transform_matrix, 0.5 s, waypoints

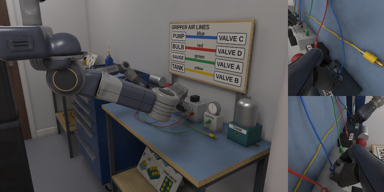R 698 -9 53, 71 5 -70, -6 100 0, 2, tips 17 34 124, 16 57 126, 7 45 64, -10 42 57, -21 42 52. L 700 362 51, 70 20 -68, 3 95 31, 1, tips 16 -36 123, 16 -58 125, 6 -45 64, -10 -42 57, -22 -41 52. Base. Camera -54 -874 495, 49 82 -30, 86 -52 -2
right matrix: -0.704 -0.060 0.708 0.698 -0.039 0.998 0.046 -0.009 -0.709 0.005 -0.705 0.053; gripper: 0.002; thumb: 0.017 0.034 0.124; index: 0.016 0.057 0.126; middle: 0.007 0.045 0.064; ring: -0.010 0.042 0.057; little: -0.021 0.042 0.052
left matrix: -0.710 0.034 0.704 0.700 0.242 0.950 0.198 0.362 -0.662 0.311 -0.682 0.051; gripper: 0.001; thumb: 0.016 -0.036 0.123; index: 0.016 -0.058 0.125; middle: 0.006 -0.045 0.064; ring: -0.010 -0.042 0.057; little: -0.022 -0.041 0.052
base: 0.000 0.000 0.000

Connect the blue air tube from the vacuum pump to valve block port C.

right matrix: -0.704 -0.089 0.705 0.708 -0.060 0.996 0.065 -0.009 -0.708 0.003 -0.706 0.053; gripper: 0.000; thumb: 0.020 0.073 0.103; index: 0.025 0.018 0.102; middle: 0.007 0.045 0.063; ring: -0.011 0.043 0.056; little: -0.021 0.042 0.051
left matrix: -0.704 0.064 0.707 0.710 0.263 0.949 0.176 0.363 -0.660 0.310 -0.685 0.052; gripper: 0.000; thumb: 0.020 -0.072 0.104; index: 0.024 -0.021 0.103; middle: 0.006 -0.044 0.063; ring: -0.011 -0.043 0.056; little: -0.022 -0.041 0.051
